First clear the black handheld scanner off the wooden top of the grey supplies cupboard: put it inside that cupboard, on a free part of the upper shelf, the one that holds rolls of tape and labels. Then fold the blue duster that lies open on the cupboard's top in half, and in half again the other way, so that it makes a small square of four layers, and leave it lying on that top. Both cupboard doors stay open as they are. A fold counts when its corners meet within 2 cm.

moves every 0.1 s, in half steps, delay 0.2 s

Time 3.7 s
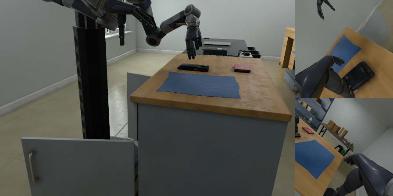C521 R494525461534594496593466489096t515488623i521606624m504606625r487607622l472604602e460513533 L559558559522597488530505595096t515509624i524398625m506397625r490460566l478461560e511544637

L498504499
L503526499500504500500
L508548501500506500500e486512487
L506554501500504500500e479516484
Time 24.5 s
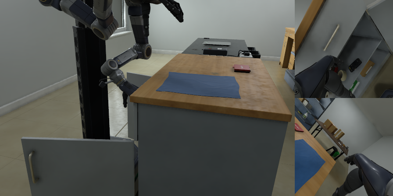C521 R519515456539590480591459494096t515488623i521606624m504606625r487607622l472604602e454523523 L486622540518597517416505555096t515512623i521397625m504394625r487393621l472396602e493563613

R571524528501498498500e475518473
R566538530503500497500e475518473
R557552530507500499500e474518475
R549564529508502501500e474514475
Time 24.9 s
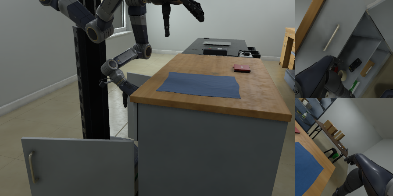C521 R536518461540589480591459495096t515488623i521606624m504606625r487607622l472604602e449526517 L486622540518597517416505555096t515512623i521396625m504394625r487393621l472396602e493563613

R538574522509504504500e475512478
R529580518511506505500e477510478
R518582513512506503500e479510479
R510578507510508502500e477510483
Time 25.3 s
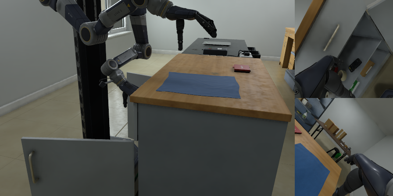C521 R546533467537592485592462491096t515488623i521606624m504606625r487607622l472604602e444528512 L486622540518597517416505555096t515512623i521396625m504394625r487393621l472396602e493563613

R503574503509508504500e481508485
R497566501509508504500e484506486
R494556499507508503500e487504490
R494544499505506502500e491502491
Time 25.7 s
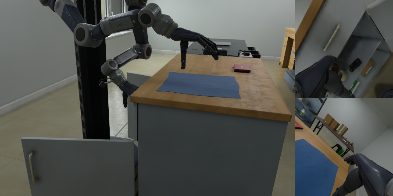C521 R548551468532594490592466482096t515488623i521606624m504606625r487607622l472604602e440530509 L486622540518597517416505555096t515512623i521396625m504394625r487393621l472396602e493563613

R494532499504504502500e494500493
R495518498e495500496
R496506500500502500500
hold
